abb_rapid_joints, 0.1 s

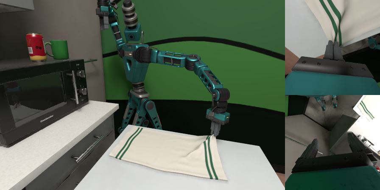R joints 161 1 -110 66 -19 107 -116, 281 34 1362, 0 0 -100, 0 100 0, 94. L joints 97 132 -122 59 -79 65 -66, -83 726 817, 0 0 -100, 14 -99 0, 6. Torso joints 213. Camera 573 1191 1259, -43 -85 -31, -89 45 0
T_ROB_R: MoveAbsJ [161.3,0.7,-109.5,66.5,-18.7,106.9,-116.2], vmax, fine, tool0;
T_ROB_R: g_MoveTo 94.0;
T_ROB_L: MoveAbsJ [96.7,131.7,-122.2,58.8,-79.4,64.7,-65.8], vmax, fine, tool0;
T_ROB_L: g_MoveTo 6.0;
Set_torso [213.2];

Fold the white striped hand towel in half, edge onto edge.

T_ROB_R: MoveAbsJ [161.3,0.9,-109.5,66.6,-18.7,106.8,-116.2], vmax, fine, tool0;
T_ROB_L: MoveAbsJ [94.8,132.3,-121.0,61.6,-79.4,64.6,-62.9], vmax, fine, tool0;
T_ROB_L: g_MoveTo 6.9;
